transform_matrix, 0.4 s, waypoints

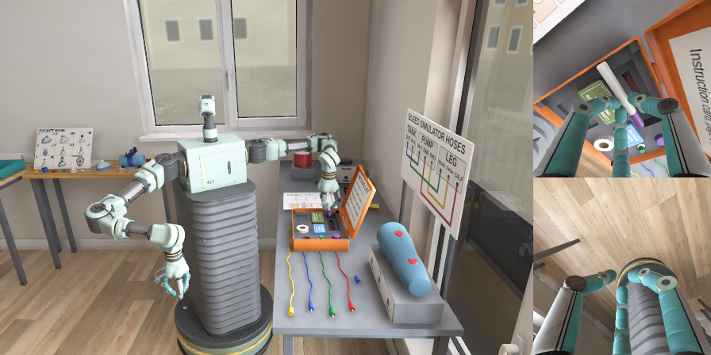R 446 -302 -17, 0 0 -100, -100 -1 0, 21, tips 0 -18 147, 16 9 147, -16 10 147. L 332 439 98, 0 0 -100, 50 87 0, 9, tips 0 17 147, 7 -7 144, -8 -7 144. Base. Camera 1556 -477 828, -84 41 -35, 45 89 -3
right matrix: 0.006 -1.000 0.001 0.446 -1.000 -0.006 -0.001 -0.302 0.001 -0.001 -1.000 -0.017; gripper: 0.021; thumb: 0.000 -0.018 0.147; index: 0.016 0.009 0.147; middle: -0.016 0.010 0.147
left matrix: -0.867 0.498 -0.002 0.332 0.498 0.867 0.004 0.439 0.004 0.002 -1.000 0.098; gripper: 0.009; thumb: 0.000 0.017 0.147; index: 0.007 -0.007 0.144; middle: -0.008 -0.007 0.144
base: 0.000 0.000 0.000

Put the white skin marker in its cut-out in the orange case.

right matrix: 0.006 -1.000 0.002 0.446 -1.000 -0.006 -0.002 -0.303 0.002 -0.002 -1.000 -0.017
left matrix: -0.869 0.495 0.001 0.372 0.495 0.869 0.001 0.427 -0.001 0.002 -1.000 0.080; gripper: 0.000; thumb: 0.000 0.011 0.144; index: 0.004 -0.002 0.142; middle: -0.006 -0.004 0.142
base: 0.000 0.000 -0.001
